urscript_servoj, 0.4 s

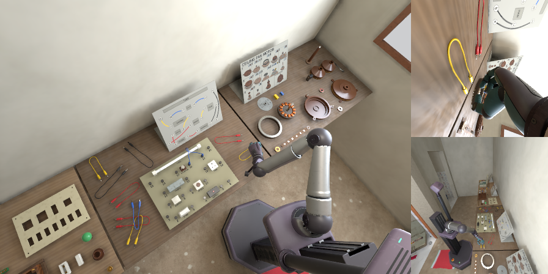R joints 17 67 35 119 38 -79 -92, 519 -17 45, 24 -74 -62, 95 30 0, 8, tips 18 30 107, 18 64 108, 6 43 74, -10 40 66, -22 39 60. Torso joints 729. Base. Camera 186 567 1323, 36 -20 -91, -30 -95 9
servoj([0.2953, 1.1636, 0.6174, 2.0812, 0.6577, -1.3767, -1.6123])
rq_move(234)
set_thumb([0.018, 0.030, 0.107])
set_index([0.018, 0.064, 0.108])
set_middle([0.006, 0.043, 0.074])
set_ring([-0.010, 0.040, 0.066])
set_little([-0.022, 0.039, 0.060])
set_torso([0.729])
set_base([0.000, 0.000, 0.0000])

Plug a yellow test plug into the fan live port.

servoj([0.2907, 1.1847, 0.5680, 2.0756, 0.6032, -1.3928, -1.6037])
set_thumb([0.018, 0.029, 0.107])
set_index([0.018, 0.063, 0.108])
set_ring([-0.010, 0.040, 0.065])
set_little([-0.021, 0.039, 0.059])
